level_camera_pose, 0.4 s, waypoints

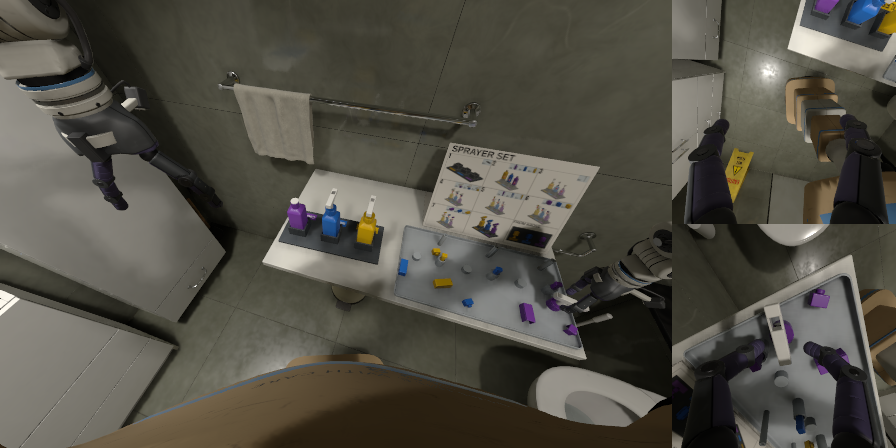R 644 621 212, -1 100 0, -71 -1 -70, 45, tips 0 -31 146, 0 31 146. L -269 260 243, 0 100 0, 100 0 3, 126, tips 0 75 146, 0 -74 147. Base. Camera 686, 0 79 61, 100 0 0
R661655303499600500429499430045t500500500i500500500 L433565311500600500600500503126t500500500i500500500 B500500500

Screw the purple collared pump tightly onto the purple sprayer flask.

R661665303499600500429499430046
